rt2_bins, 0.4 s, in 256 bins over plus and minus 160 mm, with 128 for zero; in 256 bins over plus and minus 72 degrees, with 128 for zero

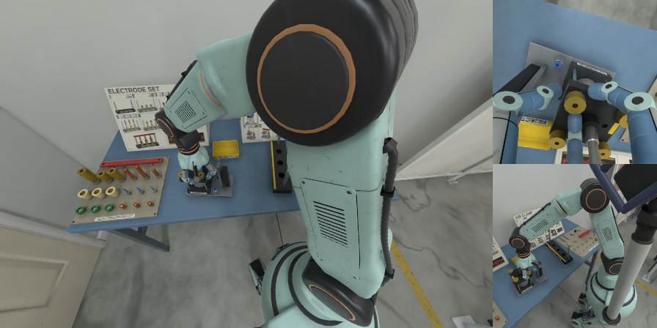R 394 203 1010, 0 1 -100, 58 81 0, 36, tips 0 -26 147, 22 13 147, -22 13 146. Base. Head -24 54. Camera 39 180 1520, 53 -24 -81, -41 -91 0

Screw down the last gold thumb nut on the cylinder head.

0 128 128 128 128 128 128 210 128 133 128 125 126 128 131 126 128 128 128 128 128 128
